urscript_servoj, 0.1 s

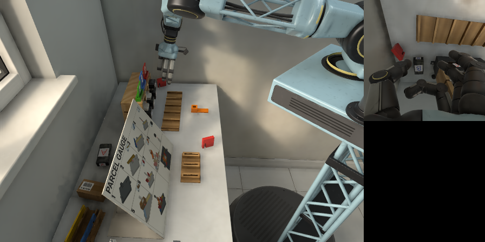R joints -40 80 -58 84 -93 -64 -2, 830 129 147, 7 19 -98, -75 65 8, 65, tips 0 -44 176, 30 67 179, 0 44 178, -30 -25 119. Torso joints 731. Base. Camera -110 814 840, 57 -48 -67, -65 -76 0
servoj([-0.6957, 1.3924, -1.0186, 1.4709, -1.6201, -1.1252, -0.0312])
rq_move(147)
set_thumb([0.000, -0.044, 0.176])
set_index([0.030, 0.067, 0.179])
set_middle([0.000, 0.044, 0.178])
set_ring([-0.030, -0.025, 0.119])
set_torso([0.731])
set_base([0.000, 0.000, 0.0000])

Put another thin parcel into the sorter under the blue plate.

servoj([-0.6479, 1.4345, -1.0205, 1.3491, -1.6550, -1.1468, 0.0365])
rq_move(146)
set_base([0.000, 0.000, 0.0004])
